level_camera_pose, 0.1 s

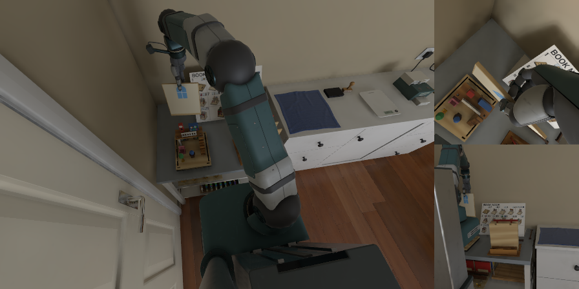R -154 516 563, 11 78 -61, -12 62 77, 0, tips 21 59 116, 23 71 99, 5 74 105. Base. Head -10 61. Camera 1652, 0 87 49, 100 0 0
R461629391511578439488562577000t500500500i500500500m500500500 B500500500 E500500

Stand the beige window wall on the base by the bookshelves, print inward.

R460644392514579440483561577000t501510493i500499500m500498500 E501500
